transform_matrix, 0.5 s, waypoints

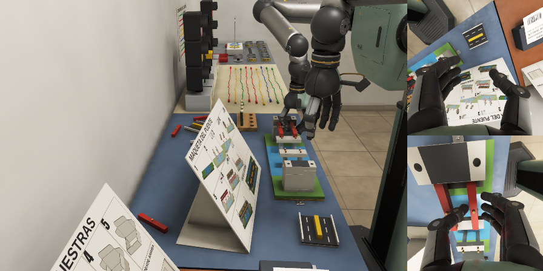R 320 -99 97, 0 1 -100, -99 11 0, 23, tips 0 -22 145, 23 19 146, 0 19 146, -23 19 146. L 402 352 303, 0 0 -100, 64 77 0, 54, tips 0 36 145, 23 -36 147, 0 -35 146, -23 -35 146. Base. Camera 678 1082 636, -1 -90 -43, -100 2 -3
right matrix: -0.109 -0.994 0.001 0.320 -0.994 0.109 0.005 -0.099 -0.005 -0.001 -1.000 0.097; gripper: 0.023; thumb: 0.000 -0.022 0.145; index: 0.023 0.019 0.146; middle: 0.000 0.019 0.146; ring: -0.023 0.019 0.146
left matrix: -0.767 0.641 0.005 0.402 0.641 0.767 0.001 0.352 -0.003 0.004 -1.000 0.303; gripper: 0.054; thumb: 0.000 0.036 0.145; index: 0.023 -0.036 0.147; middle: 0.000 -0.035 0.146; ring: -0.023 -0.035 0.146
base: 0.000 0.000 0.000

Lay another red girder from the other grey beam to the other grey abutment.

right matrix: -0.109 -0.994 0.002 0.323 -0.994 0.109 0.005 -0.103 -0.006 -0.001 -1.000 0.131; thumb: 0.000 -0.021 0.145; middle: 0.000 0.018 0.146
left thumb: 0.000 0.038 0.145; index: 0.023 -0.035 0.147; ring: -0.023 -0.034 0.147
